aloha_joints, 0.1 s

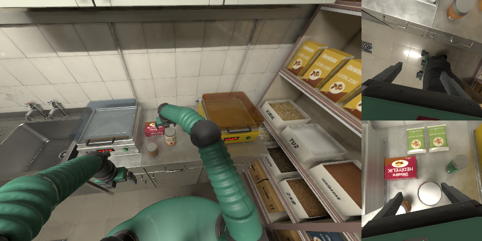R joints -16 50 10 70 -19 42 27, 656 15 203, 34 3 -94, 11 -99 1, 110. L joints 4 -2 -8 142 0 40 -12, 307 251 233, 0 0 -100, 0 -100 0, 110. Torso joints 780. Camera 111 -10 884, 65 -9 -75, -14 -99 0
[0.077, -0.031, -0.134, 2.482, -0.008, 0.690, -0.205, 1.00, -0.283, 0.872, 0.172, 1.228, -0.334, 0.738, 0.470, 1.00, 0.780]

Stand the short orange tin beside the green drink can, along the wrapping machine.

[0.077, -0.031, -0.135, 2.483, -0.007, 0.690, -0.206, 1.00, -0.360, 0.846, 0.191, 1.252, -0.337, 0.771, 0.482, 1.00, 0.780]
